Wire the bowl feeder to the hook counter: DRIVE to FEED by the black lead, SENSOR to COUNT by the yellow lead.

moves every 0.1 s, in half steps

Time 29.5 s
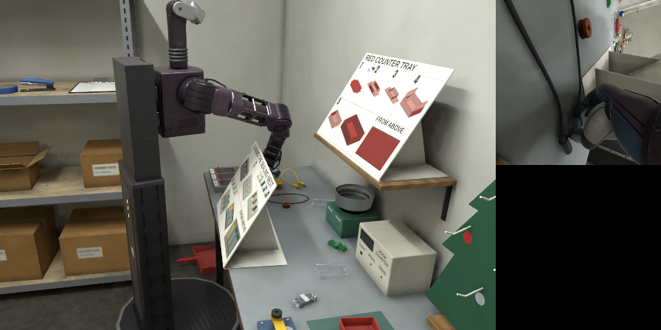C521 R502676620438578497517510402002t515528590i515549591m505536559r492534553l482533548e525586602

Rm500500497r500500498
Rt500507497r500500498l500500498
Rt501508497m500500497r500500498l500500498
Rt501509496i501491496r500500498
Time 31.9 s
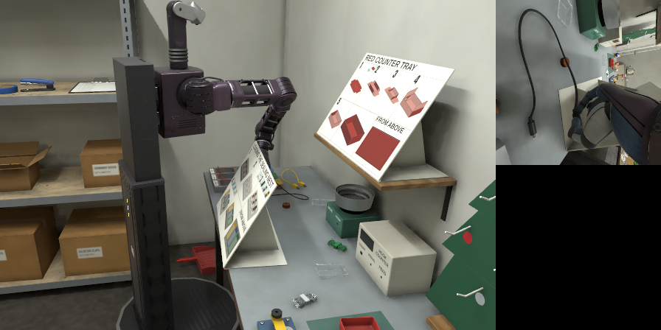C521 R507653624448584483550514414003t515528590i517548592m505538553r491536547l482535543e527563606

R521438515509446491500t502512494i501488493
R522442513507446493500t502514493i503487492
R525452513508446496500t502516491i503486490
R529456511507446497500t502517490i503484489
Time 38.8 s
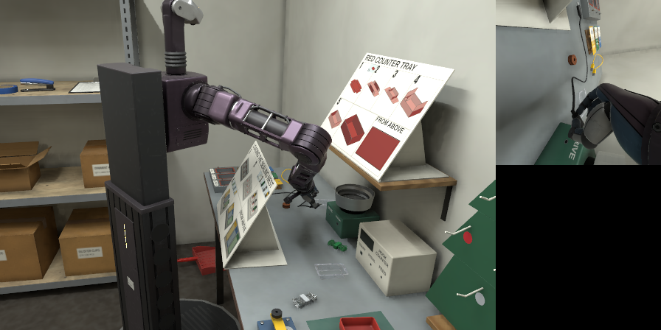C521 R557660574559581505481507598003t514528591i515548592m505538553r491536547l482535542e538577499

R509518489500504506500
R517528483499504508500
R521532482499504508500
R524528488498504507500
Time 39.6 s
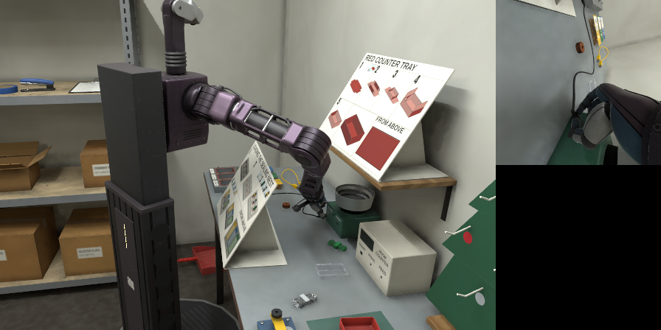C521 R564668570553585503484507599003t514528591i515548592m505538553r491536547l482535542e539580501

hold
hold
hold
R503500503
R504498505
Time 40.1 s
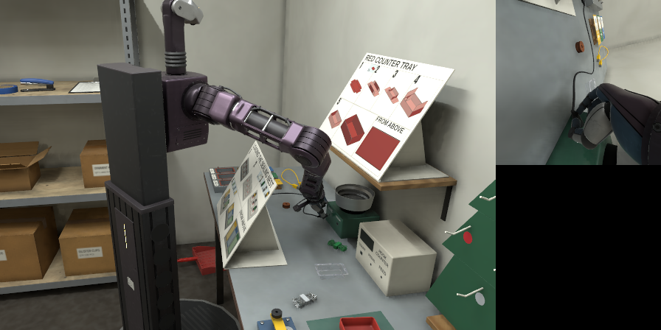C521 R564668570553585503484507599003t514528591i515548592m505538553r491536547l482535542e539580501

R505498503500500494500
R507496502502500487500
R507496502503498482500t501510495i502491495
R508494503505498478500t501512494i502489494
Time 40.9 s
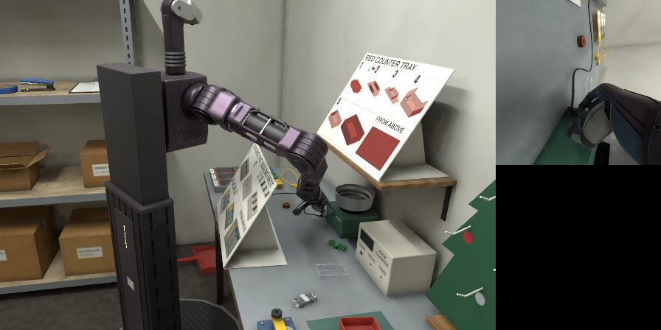C521 R567667570564577505485506599003t516528591i516547591m505538553r491536547l482535542e537583499

Rt501517490
hold
hold
Rt500509496i501492496
Rt499500500i500499500
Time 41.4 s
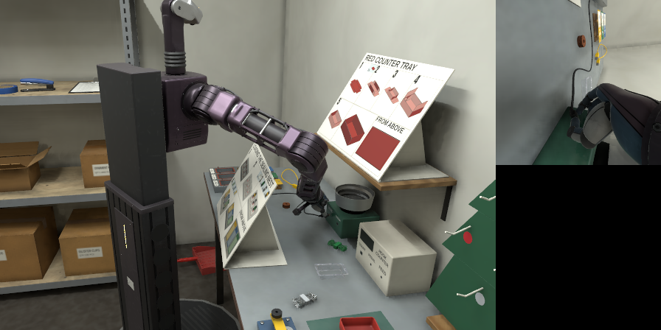C521 R567667570564576505484506599003t516528591i516547591m505538553r491536547l482535542e537583499

R505500503t500498500i500502500
Rt500496500i500504500
hold
hold
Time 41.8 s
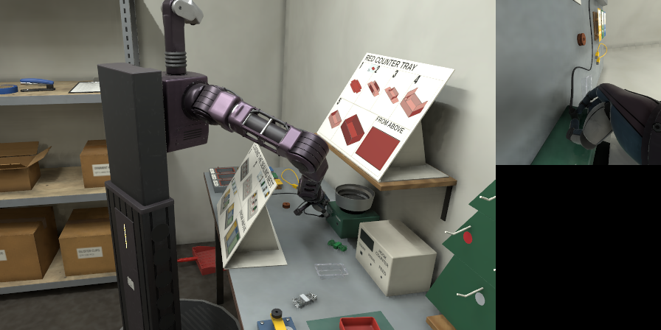C521 R568667571565576505484506599007t516525591i516550591m505538553r491536547l482535542e537583499

Rt499500500i499503500m500499504r500498503l500500502
Rt499501500m500498506r500499503l500499503
R494500500m500499506r500498506l500498505
R489500499m500500505r500500504l500499503
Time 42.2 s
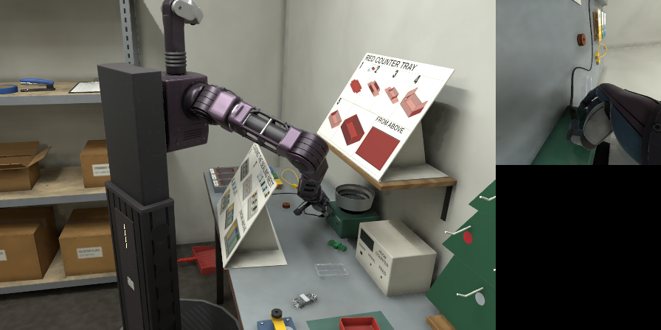C521 R568667571565576505484506599008t515525591i515553591m505537558r491535550l482534545e537583499

R485500497m500500504r500500502
R480500496500500497500r500500502l501500501
R480502496l501500501e497502497
R482504497e499500498
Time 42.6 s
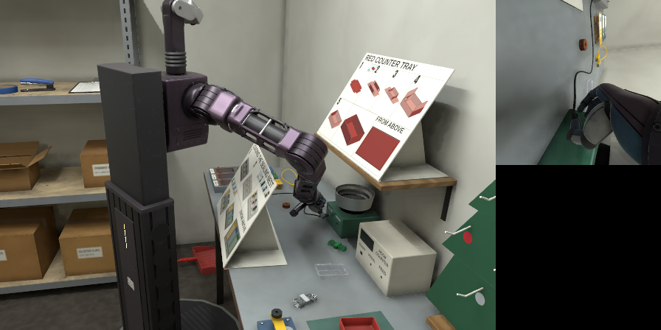C521 R564667570565575505484506599007t515525591i515553591m505536562r491534553l482533548e536583498

R487504498r500500502l500500501e499500498
R493502498l500500501e499500498
Rl500500501
Rr500499501l500500501
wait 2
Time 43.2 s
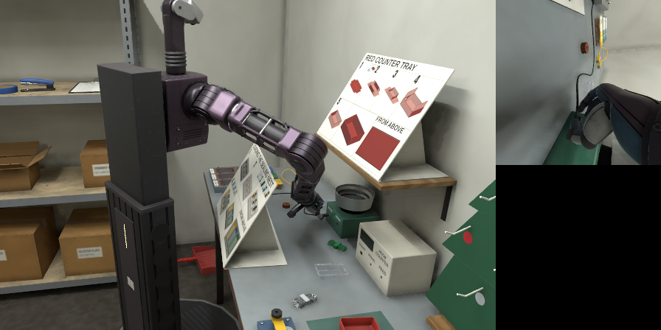C521 R563668569565575506484506599007t515525591i515553591m505536562r491534556l482533549e536583498

hold
R500498503
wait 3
Rt500505500i501495500
hold
Ri500495500
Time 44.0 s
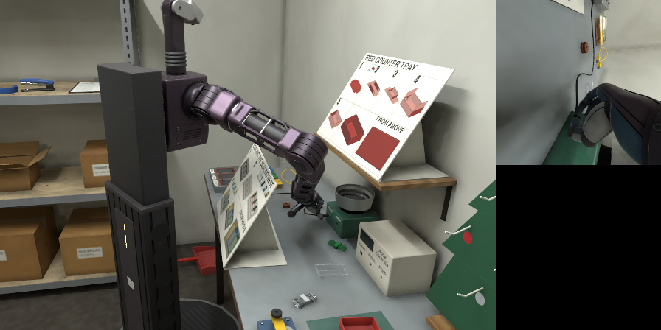C521 R563668569565575506484506599001t515529591i516549592m505536562r491533556l482533550e536583498

Rt500502500
Rt499500500i499500500
Rt500502498i501495498m500500499r500500499
Rt501509494i502489494m500500498r500500497l501500498
Rt502515491i503484490m500500497
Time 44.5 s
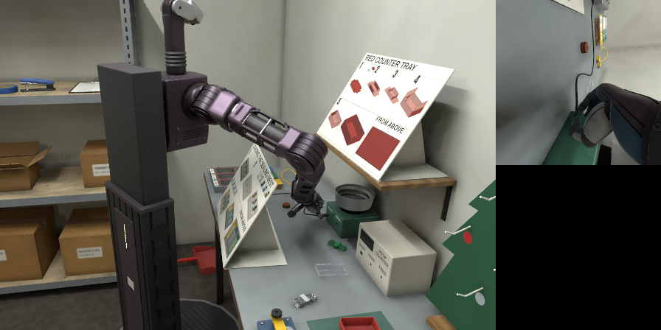C521 R563668569565575506484506599000t515530590i516546591m505536561r492533554l482533549e536583498

R500500500t500501501i500502501m500500501r500500501l500500501
R503498500r500500502
R507498502i499503501
R510496502
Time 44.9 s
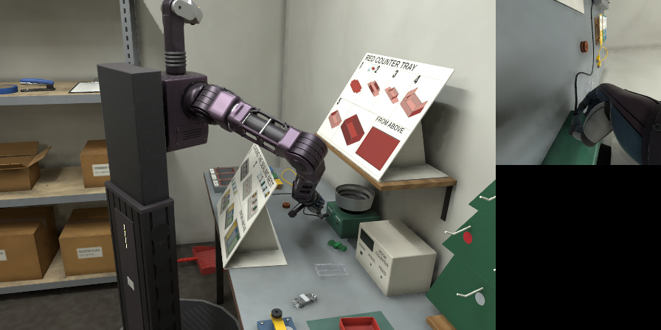C521 R563667569565576506484506599000t515531590i516548592m505536562r492533556l482533550e536583498

R513494502
R517494504
R522496505
R525498505500500497500t498500501i499501502
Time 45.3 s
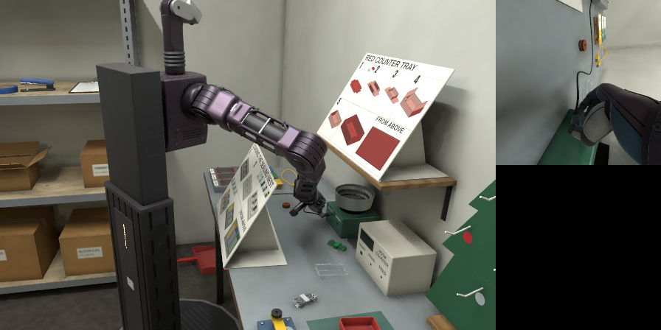C521 R564667569565576506484506599000t516532590i516547590m505536562r492533556l482533550e536583498

R526500506t498500500i499501501
R526500506t499504498i500497499m500500499r500500499l501500499
R529500507t499508496i501494497m500500497r500500497l501500498
R531500505t500513494i502490496
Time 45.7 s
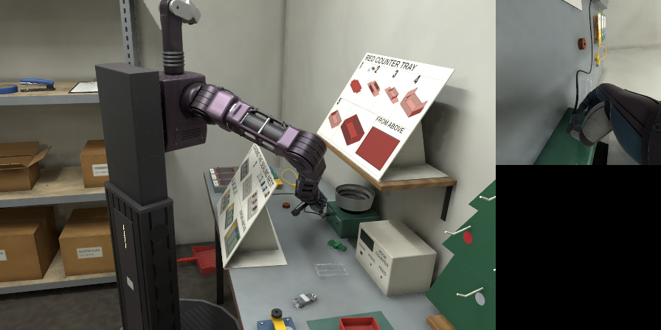C521 R566666570565576506483506598000t519531589i516547588m505536560r492533554l482533549e537583499

R529502507t499517491i503487494m500500497l501500498
R528502505m500500497r500500498l500500498
Rt498517491r500500498
Rt496513494i501492497m500500497r500500498l500500498
Rt496512495i501493498r500500498
R525504508t496511496i501494499m500500498r500500498l501501498
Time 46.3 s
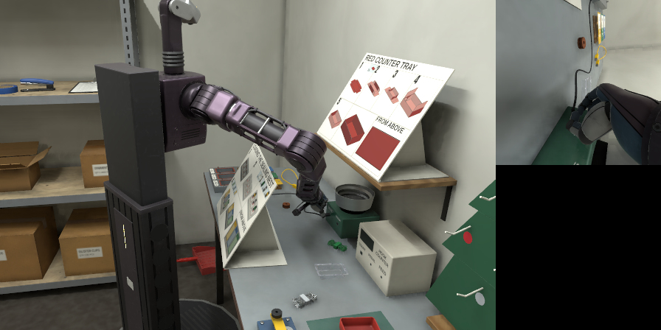C521 R566666570565576506483506598000t521534587i517543587m505537556r492533551l482533546e537582499

R526508506t496510496m500500498r500500498
Rt495508497i500495499r500501498l500501498
R529510507i500496499m500501498
R532510507t495504499i500499501m500501499
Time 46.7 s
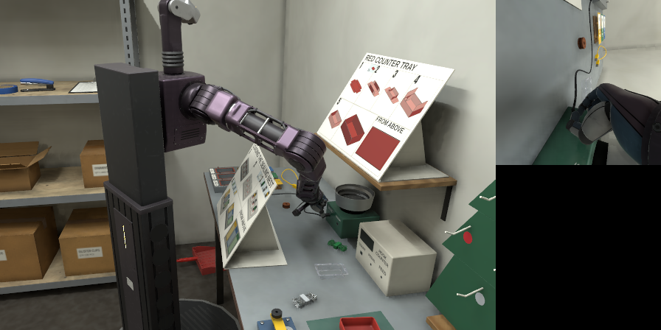C521 R566666570565576507483506598000t521534587i517543587m506537553r492534548l482534544e537583499

Rt494501501i499502503m500501501r500501500
R532508507i499502504m500500503r500501501l500500501
Rt494501502m500499504r500501502l500499502
Rr500500503l500499503
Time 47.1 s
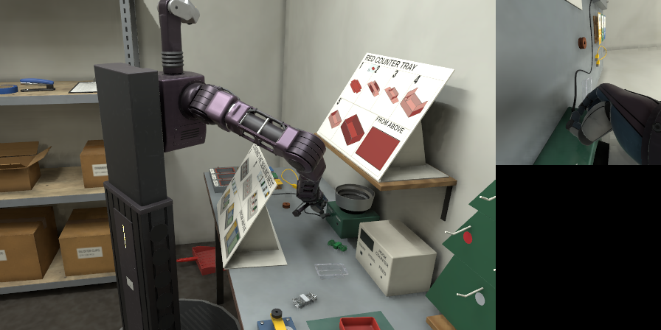C521 R566667570565576507483506598000t521534587i517543586m506537556r492535549l482534544e537583499

Rm500500503
hold
Rr500500501
hold
Rt495500502i499503504m500500501l501500501
Rt494495503i498508505m500500502r500500502l500500501
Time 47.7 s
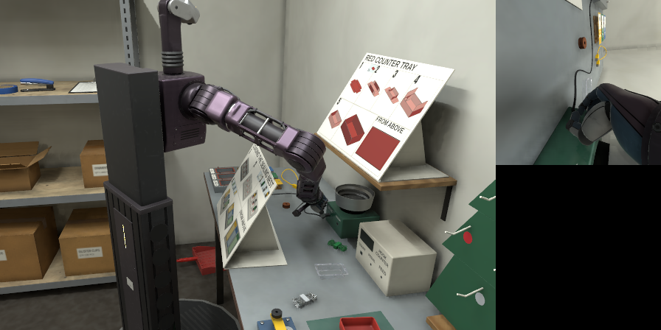C521 R566667570565576507483506598000t521534586i517543586m506537558r492535552l482533547e537583499

R535506507t495490504i498512506m500499503r500499503l500500502
Rt495488505i497514506
R531502505t492487506i497515507m500500502
R525496505t490487506i498511505r500500501l500500501
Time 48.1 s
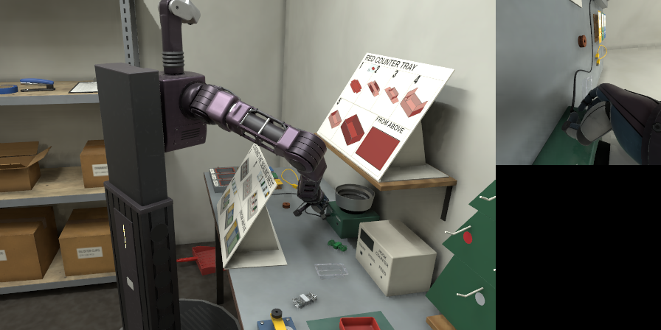C521 R567667570565576506483506598004t524529585i514555591m506536561r492534555l482533549e537583500

R515484505t490486507i500502501
R504470505t488487506i500499499l500499501
R487462503t485489505i500498499
R457458502t494500501
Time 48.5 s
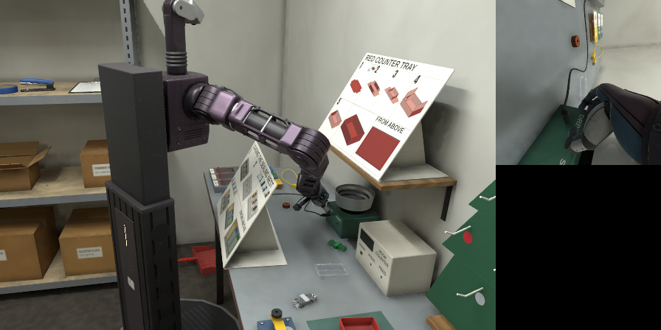C521 R567662571566575506484506599019t513516592i514558592m506537562r492534555l482533550e537580498

R452460502t501505499
R463468503t504506499
R477482501t503504499
hold
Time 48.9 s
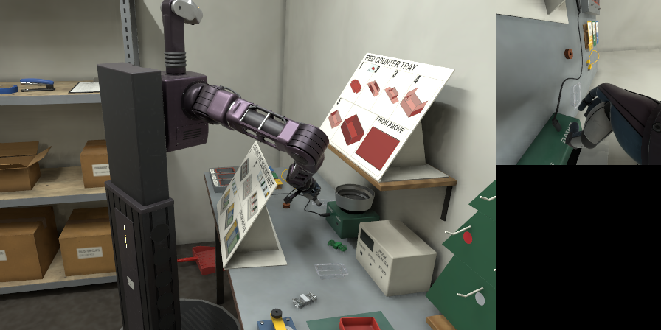C521 R559655571566575506484506599013t514521591i514557592m506537562r492534555l482532550e536576494

hold
hold
B502503501
B509512504
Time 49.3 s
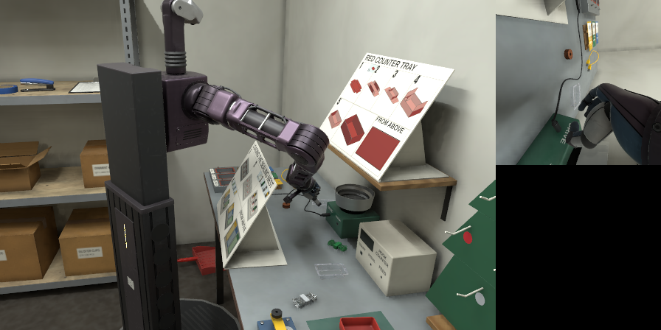C521 R559655572566575506484506599012t514522591i514557592m506537562r492534555l482532550e536576495

B518525509
B527536514
B532544517
B534547517
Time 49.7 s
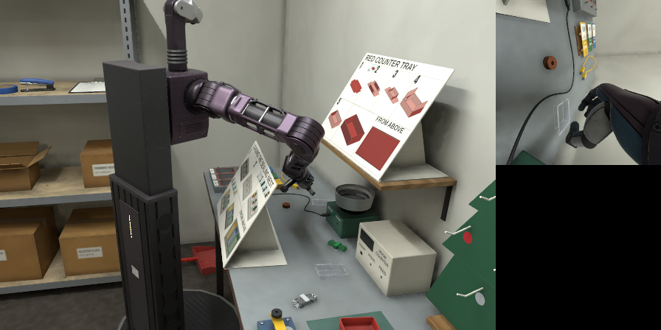C521 R557655593566575508480506598012t514522591i514557592m506537562r492534555l482532550e537577515

B533545516
B528538514
B521528511
B511515506
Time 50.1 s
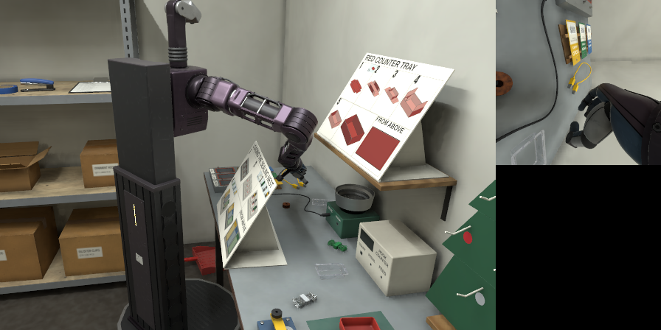C521 R554655618565575511476507597012t514522591i514557592m506537562r492534555l482532550e536576540

hold
hold
hold
hold
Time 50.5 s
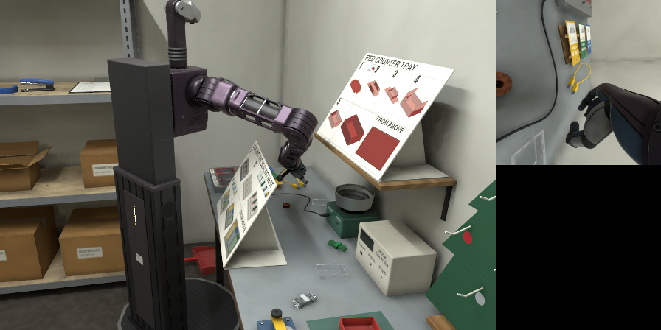C521 R553655619565575511476506597012t514522591i514557592m506537562r492534555l482532550e536576541

hold
hold
hold
R498498501
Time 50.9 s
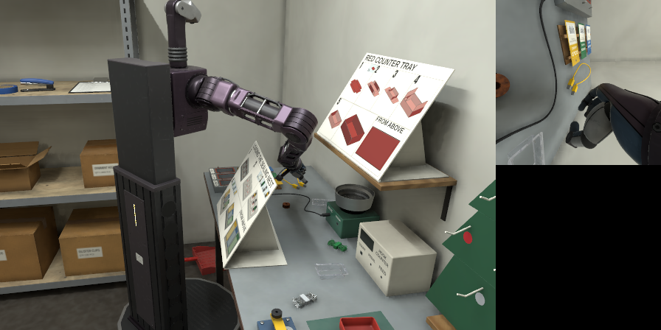C521 R553655619565575511476506597012t514522591i514557592m506537562r492534555l482532550e536576541

R495496506500506503500
R491492511497514507500
R486484518497524512500
R480476524495534516500
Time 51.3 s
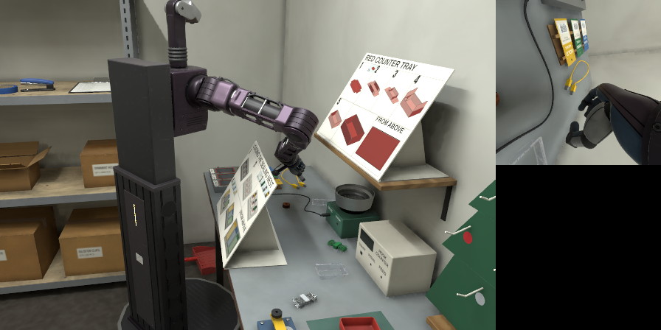C521 R551653622561579502488506599012t514522591i514557592m506537562r492534555l482532550e537577543

R475470530492544520500
R473468534490548524500
R472468533492550526500
R472468533492552526500
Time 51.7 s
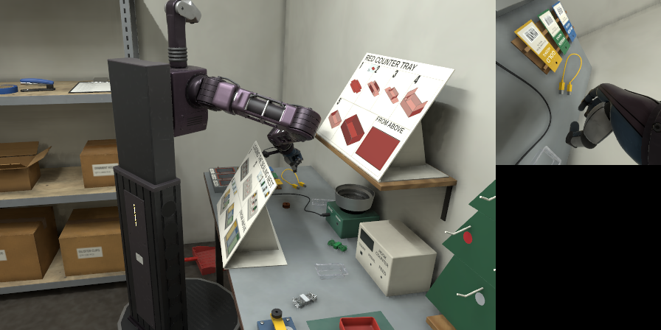C521 R545647628543588479521513597012t514522591i514557592m506537562r492534555l482532550e541578553

R471474528492552520500
R470478524493552517500e515502565
R471488518495548511500e515490565
R472496513496542505500e520454579
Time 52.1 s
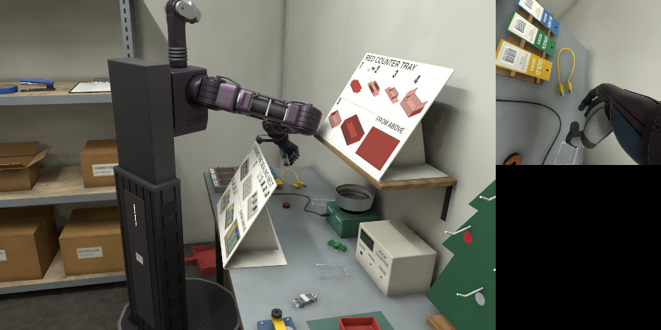C521 R539643632523591464551520583012t514522591i514557592m506537562r492534555l482532550e544578566

R471502508498542501500e521418601
R474502504499548498500e512404615
R471502504499556498500e498416623
R467504502496558498500
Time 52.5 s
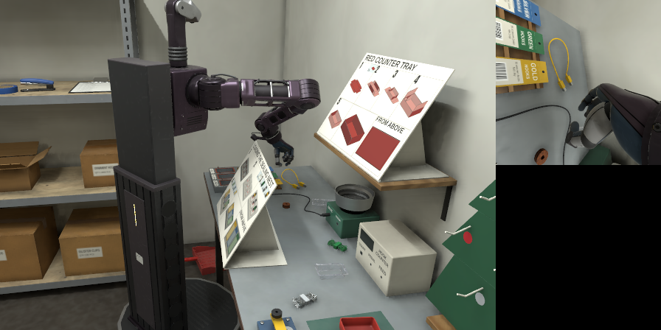C521 R534644633510590458577520561012t514522591i514557592m506537562r492534555l482532550e546562588

R466504500496558498500e477452601
R466502500499560498500e471462590
R464502501499560498500e471476576
R462504503499558498500e477490556
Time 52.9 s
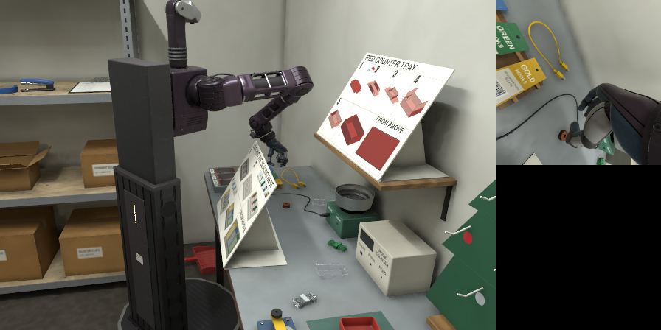C521 R527645633492590456595519523012t514522591i514557592m506537562r492534555l482532550e541554607

R464504501497556500500e476492549
R464504501497558500500e474488549
R466504500497558500500e471484548
R466504500499556498500e473486542
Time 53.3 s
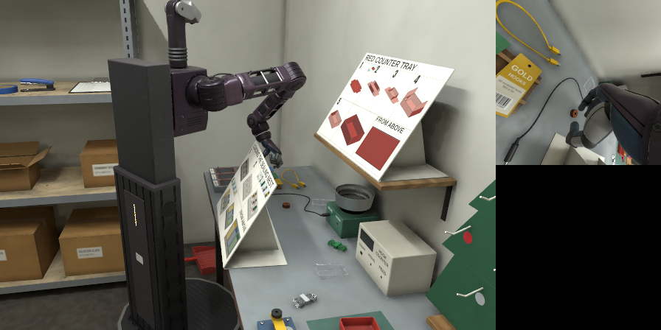C521 R520646633476589462597519483012t514522591i514557592m506537562r492534555l482532550e536552617

R466508500497556500500e484502526
R468512501494556502500e495520511
R470518500492556506500e503534500
R472526498490556510500e506540495
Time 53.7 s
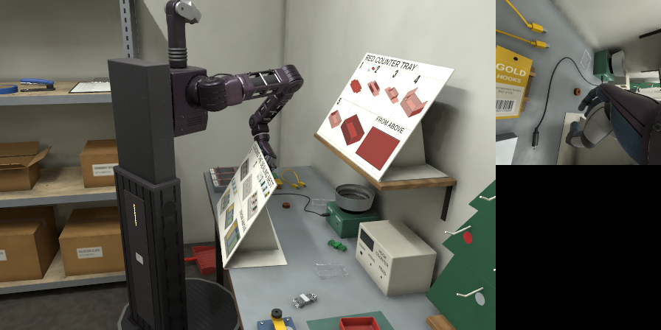C521 R514648633463588470584518449012t514522591i514557592m506537562r492534555l482532550e534554620

R470532497488554511500
R470532497488554511500
R468532496489554513500
R470530497489556513500
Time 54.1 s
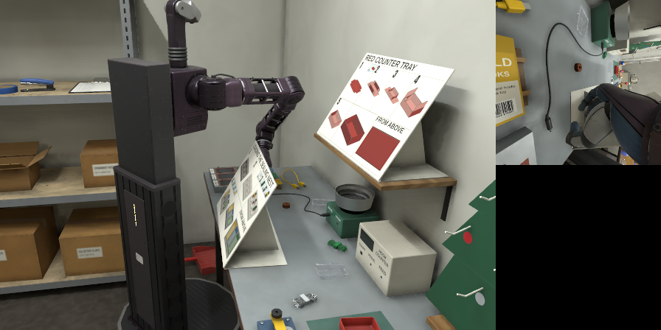C521 R507656632444581483552519417012t514522591i514557592m506537562r492534555l482532550e536564618

R472530496489554513500
R473528497490550510500
R476526498491542509500
R482518499493530507500
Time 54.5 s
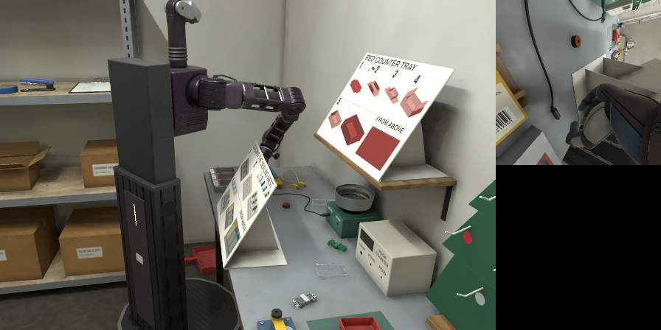C521 R502661632435576497521515403012t514522591i514557592m506537562r492534555l482532550e537573614

R489510498496518505500
R493504497498508501500
hold
hold
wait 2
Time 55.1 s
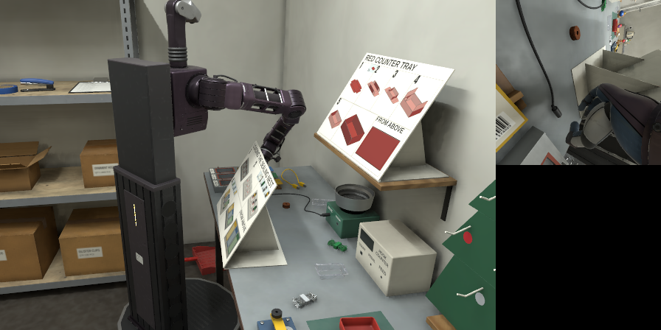C521 R501662632434575500515514402012t514522591i514557592m506537562r492534555l482532550e537575612

R496510501
R492524499500498500500
R488540497
R488550497500496500500
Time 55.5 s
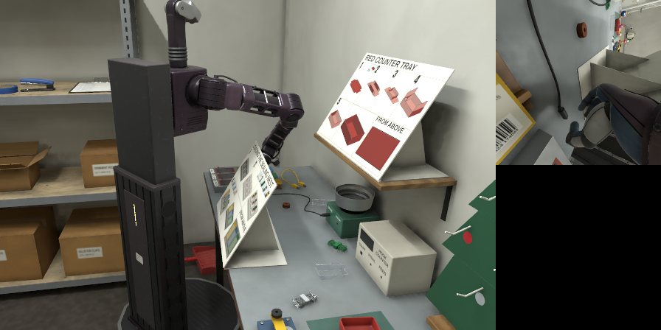C521 R500668631433575499516514402012t514522591i514557592m506537562r492534555l482532550e536579613

R490548497e482534513
R493538497e485526511
R496524498e490518507
R497514500
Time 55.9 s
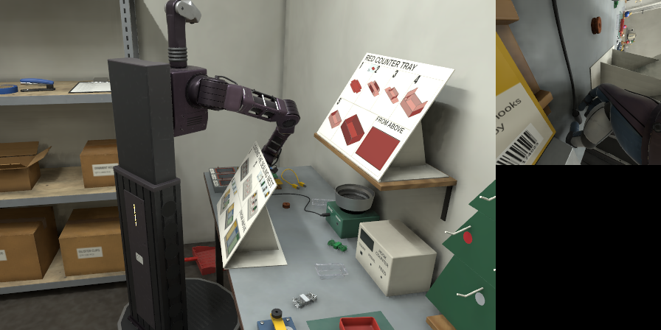C521 R499676631433575499517514402012t514522591i514557592m506537562r492534555l482532550e533585615

R497506500
hold
hold
Rt500503500i500496501
hold
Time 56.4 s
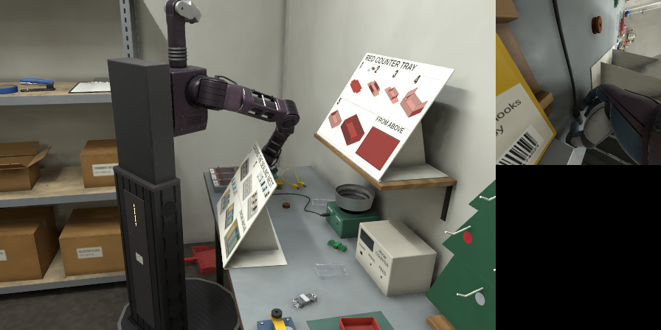C521 R499676631434575498517513402012t514522591i514557591m506537562r492534555l482532550e533585615

hold
Rt501503500i501495501
Ri501495500
Rt500502500
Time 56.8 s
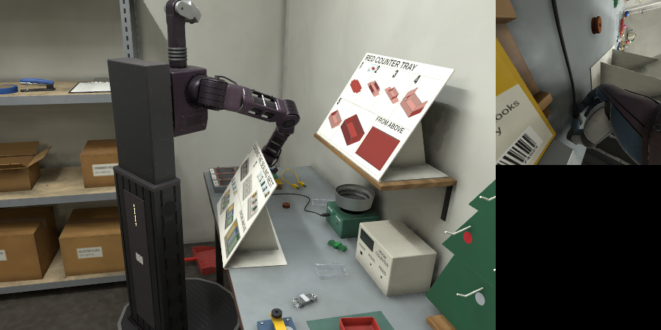C521 R499676630434575498517513402006t515526591i515552592m506537562r492534555l482532550e533585615

Rt500502500i501495500
Rt500503500
Rt500501500i500500501
Rt500501498i500499499
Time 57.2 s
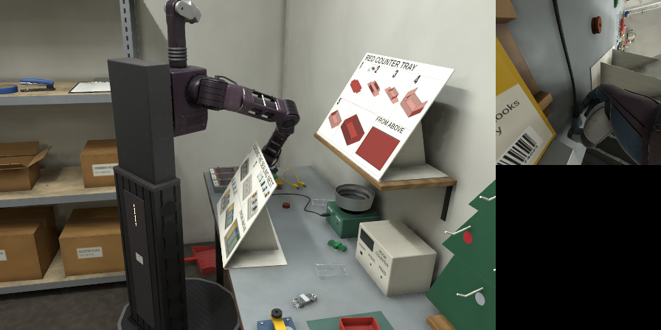C521 R499676630434575498517513402003t515527591i515549592m506537562r492534555l482532550e533585615

Rt501503497i501496498m500500498r500500498l501501498
Rt500506496i501493496m500500497
Ri501494497r500500497
Rt500506498i501493497m500500497l500500498
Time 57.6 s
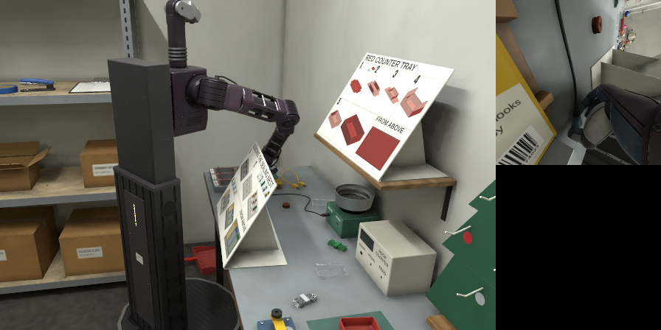C521 R499676630434575499517513402002t515528589i515549591m506537560r492534553l482533548e533585615

Rm500500497r500500498
Rr500500498l500500498
Rt501508497i502491496m500500497r500500498l500501498
Rt501509496i502490495r500500498
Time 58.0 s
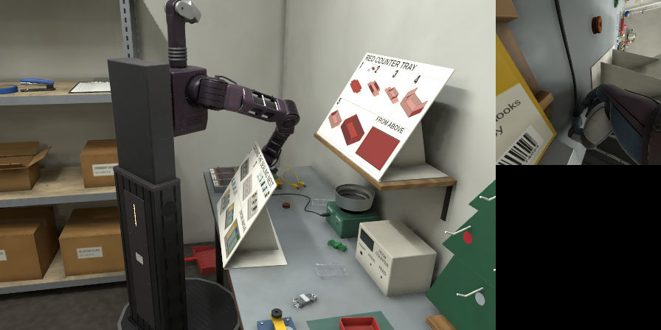C521 R499676630434575499517513402002t515528590i515549591m506537556r492534551l482534546e533585615

Rm500500498r500500498l500501498
Rt501510496i502489495m500500498r500500498
Rl500501498
hold
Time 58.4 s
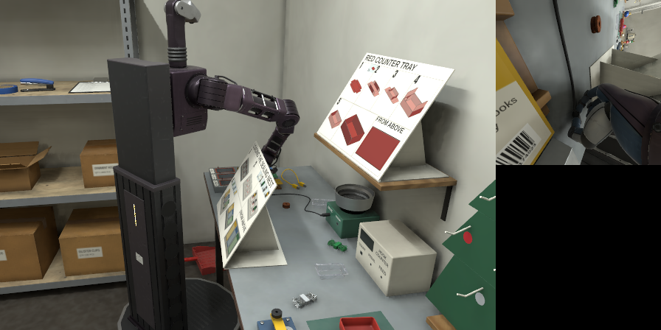C521 R499675630434575498517513402002t515528590i519548591m506537554r492534549l482535544e533585615

Rt501511495m500501499r499501499
hold
Rt502514493i499489493
Rt502516491i499487491r500501499
